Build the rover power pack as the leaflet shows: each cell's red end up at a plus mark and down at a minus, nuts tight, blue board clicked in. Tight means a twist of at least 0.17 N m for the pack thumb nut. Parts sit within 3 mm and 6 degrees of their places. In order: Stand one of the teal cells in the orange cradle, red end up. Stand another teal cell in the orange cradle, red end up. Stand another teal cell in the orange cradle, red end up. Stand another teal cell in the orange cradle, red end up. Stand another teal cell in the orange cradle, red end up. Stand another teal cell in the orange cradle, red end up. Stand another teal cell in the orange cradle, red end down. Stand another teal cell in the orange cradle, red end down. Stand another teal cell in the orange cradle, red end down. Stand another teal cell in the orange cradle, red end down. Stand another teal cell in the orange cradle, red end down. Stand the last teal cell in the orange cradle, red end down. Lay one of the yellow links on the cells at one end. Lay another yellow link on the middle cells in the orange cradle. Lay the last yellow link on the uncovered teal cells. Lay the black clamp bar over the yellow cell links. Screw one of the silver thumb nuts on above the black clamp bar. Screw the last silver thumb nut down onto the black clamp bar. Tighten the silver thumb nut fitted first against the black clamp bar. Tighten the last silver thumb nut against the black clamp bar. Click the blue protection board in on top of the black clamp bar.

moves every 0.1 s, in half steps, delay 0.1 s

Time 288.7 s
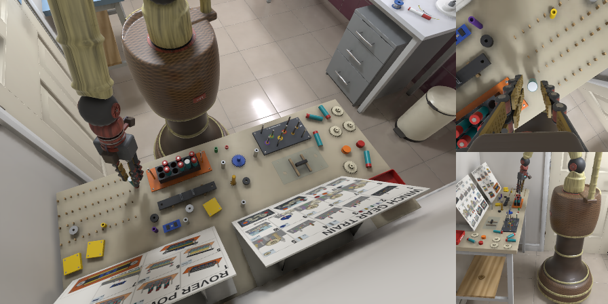C561 R423677325497599484402500518031e435519390

R500496500519500496500
hold
hold
hold
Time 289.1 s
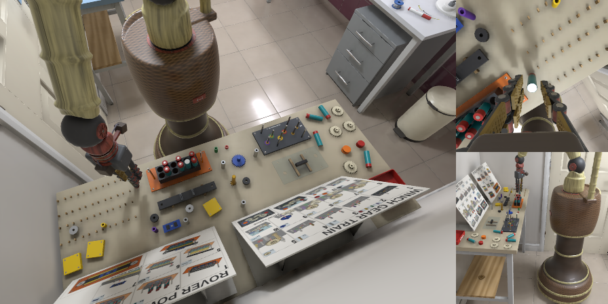C561 R423677324500600501402500518031e434522385

R500498502498500500469
hold
hold
R500496502
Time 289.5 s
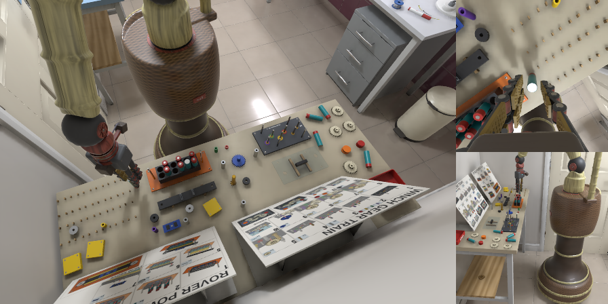C561 R423677324500600500402500518031e434522385

hold
hold
hold
hold
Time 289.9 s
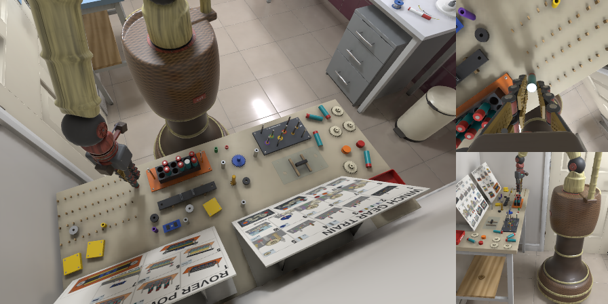C561 R423677324500600500402500518017e434522385

hold
hold
R500486502
R502460502
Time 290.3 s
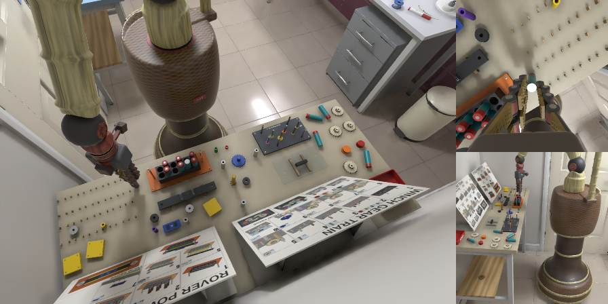C561 R423677324500600500402500518016e434522385

R502426502500498500500
R501394504500492500500
R509386507502484500500
R527404512502478500500
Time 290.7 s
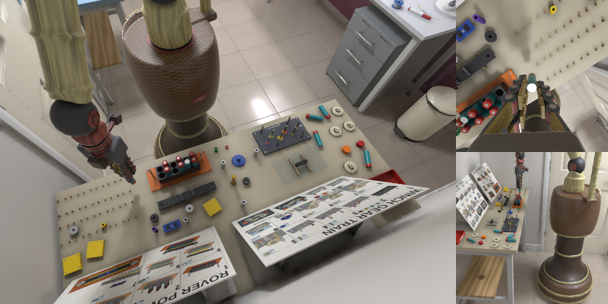C561 R423661324500600499401500514016e436512396

R556436517502472500500
R589468528502462500500
R612490537500454500500
R616502539500452498500
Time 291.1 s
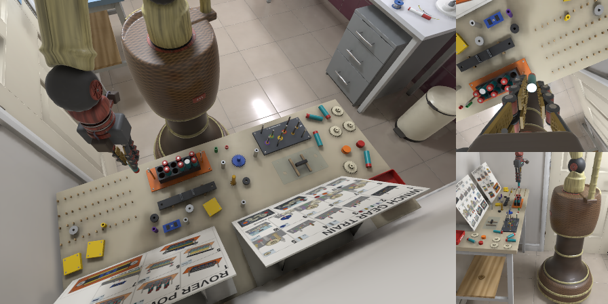C561 R434650327500600500400500495016e442507402

R600516535500458498500
R569542525500468498500
R539564513500480498500
R513572506
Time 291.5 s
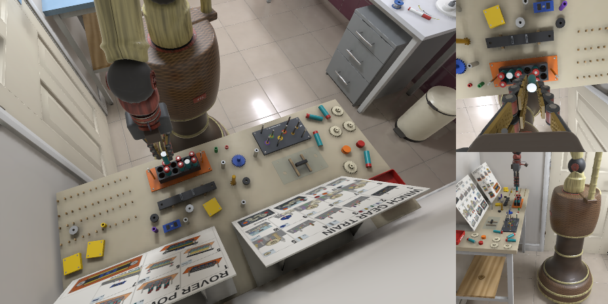C561 R455656334499600500407499464016e451508402

R502560502
R497530504
R500504502
hold
